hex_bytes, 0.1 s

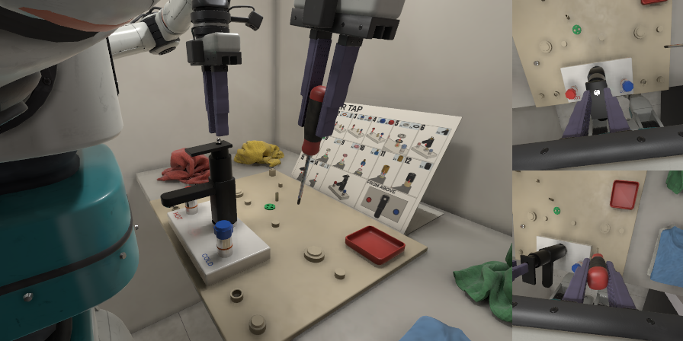R 85 79 389, -11 98 18, 52 21 -83, 29. L -78 116 534, 0 100 0, 53 0 -85, 24. Base. Camera 382, -1 36 93, 100 2 0

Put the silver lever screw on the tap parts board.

800800800800800800FF58007FC82A800800800D00800800800
